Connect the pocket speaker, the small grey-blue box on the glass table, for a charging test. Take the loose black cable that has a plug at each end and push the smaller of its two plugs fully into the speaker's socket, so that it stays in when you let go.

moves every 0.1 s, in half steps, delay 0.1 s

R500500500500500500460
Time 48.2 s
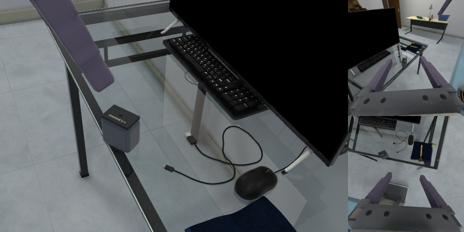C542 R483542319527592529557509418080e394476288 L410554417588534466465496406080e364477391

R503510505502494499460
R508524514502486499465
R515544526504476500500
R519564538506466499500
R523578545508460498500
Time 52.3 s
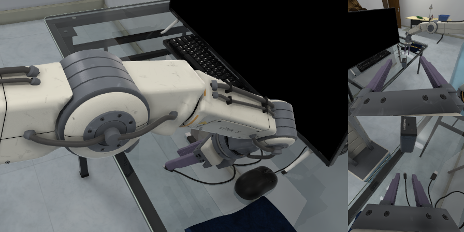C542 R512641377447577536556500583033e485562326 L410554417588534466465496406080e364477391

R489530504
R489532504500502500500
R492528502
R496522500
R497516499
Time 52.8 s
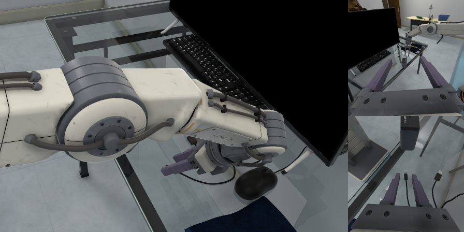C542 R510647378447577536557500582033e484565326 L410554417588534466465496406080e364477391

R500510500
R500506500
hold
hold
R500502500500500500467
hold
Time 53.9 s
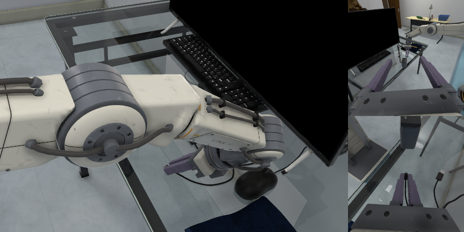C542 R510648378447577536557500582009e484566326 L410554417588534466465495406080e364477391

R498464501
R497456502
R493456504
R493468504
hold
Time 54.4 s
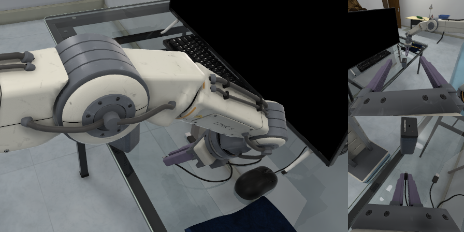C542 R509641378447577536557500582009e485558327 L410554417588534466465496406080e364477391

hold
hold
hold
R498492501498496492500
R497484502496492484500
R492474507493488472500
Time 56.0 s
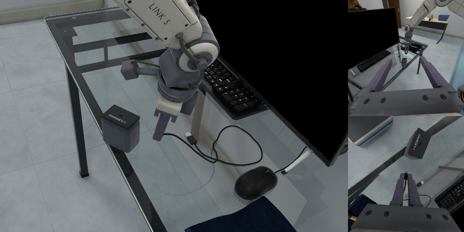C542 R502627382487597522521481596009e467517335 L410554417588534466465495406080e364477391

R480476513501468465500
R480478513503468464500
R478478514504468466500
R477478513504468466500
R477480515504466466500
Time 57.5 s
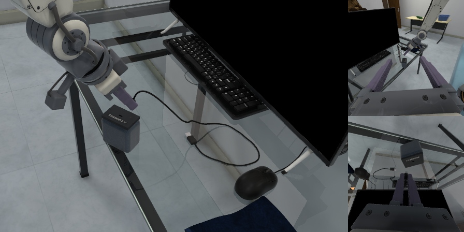C542 R488617392536582544436487576009e445498337 L410554417588534466465495406080e364477391

R476504514513464470500
R478506514513466470500
R482510512513470474500
R484512509512476480500
R491516505508486486500
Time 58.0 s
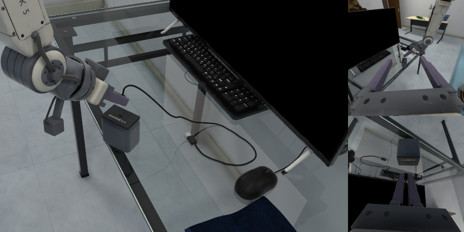C542 R483617395539569561417497556009e447502340 L410554417588534466465496406080e364477391

R497520502
R500520500
R500516500
R500512500
R500508500
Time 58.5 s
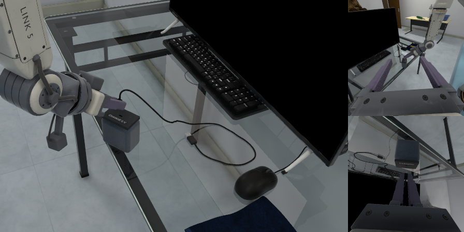C542 R482621395539564566414500551009e450508344 L410554417588534466465496406080e364477391

hold
hold
hold
R502506499
R502510499
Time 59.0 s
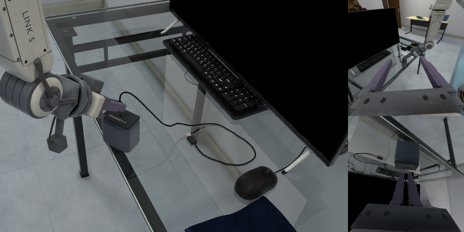C542 R482622395539564566414500551009e450509344 L410554417588534466465496406080e364477391

R502512499
R502510499
hold
R500506500
hold
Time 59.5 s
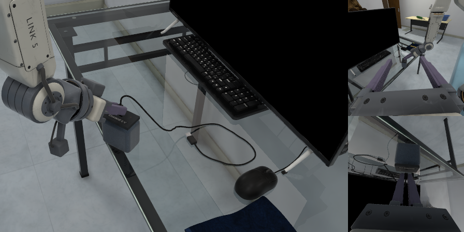C542 R482624395539564566414500551009e451510345 L410554417588534466465496406080e364477391

hold
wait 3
R499502498
R499506498
R499508498
R500510500
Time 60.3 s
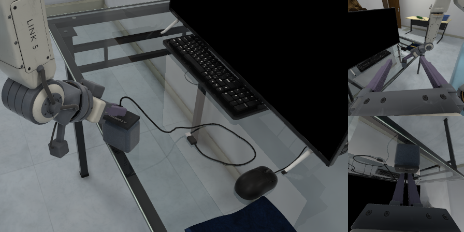C542 R482625395539564566414500551009e452511345 L410554417588534466465496406080e364477391

R500514500
R500516500
R500518500
R500516500
hold
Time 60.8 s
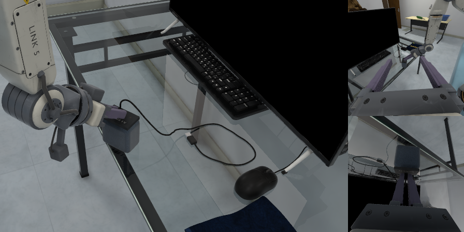C542 R482627395539564566414500551009e452514347 L410554417588534466465496406080e364477391

R500512500
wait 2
R500506500
R500502500
R500498500
R500496500
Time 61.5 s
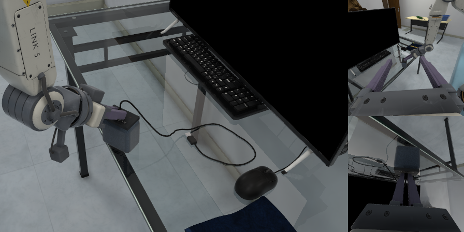C542 R482627395539564566414500551009e452513346 L410554417588534466465495406080e364477391

hold
hold
R500500500
R500504500
hold
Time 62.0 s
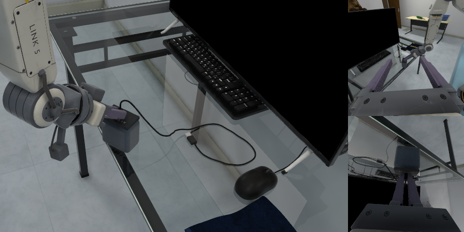C542 R482627395539565566414500551009e452513346 L410554417588534466465496406080e364477391

hold
hold
R500504500500500500524
hold
hold
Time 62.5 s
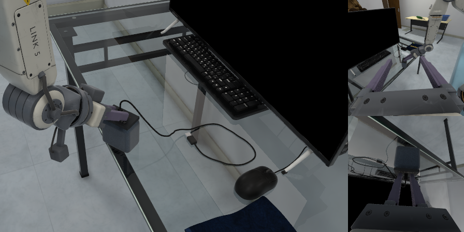C542 R482627395539564566414500551033e452513347 L410554417588534466465496406080e364477391

hold
R497494495
R492486486
R485468474
R478448460
R474426457
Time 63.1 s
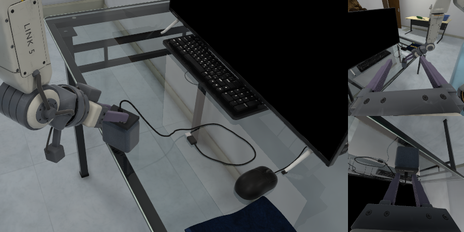C542 R480624392539564566414500551033e452511345 L410554417588534466465495406080e364477391

R475408459
R479406466
R485418474
R490442483
R495468491
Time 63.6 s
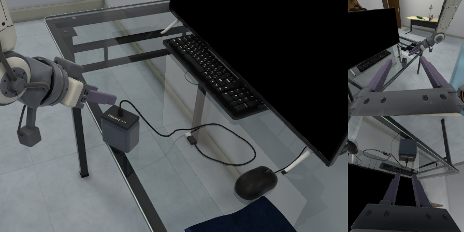C542 R476606385539564566414500551033e443494333 L410554417588534466465495406080e364477391

hold
hold
hold
hold
hold
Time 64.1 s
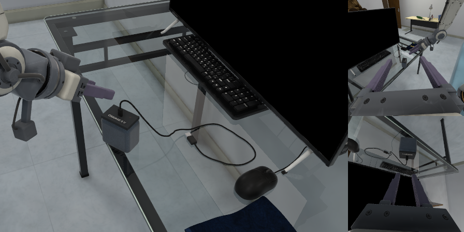C542 R476604384539564566414500551033e441491329 L410554417588534466465496406080e364477391

hold
hold
hold
hold
hold
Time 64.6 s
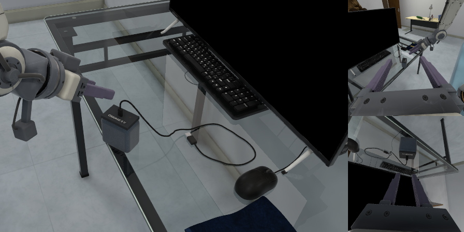C542 R476604384539564566414500551033e441491329 L410554417588534466465496406080e364477391

done
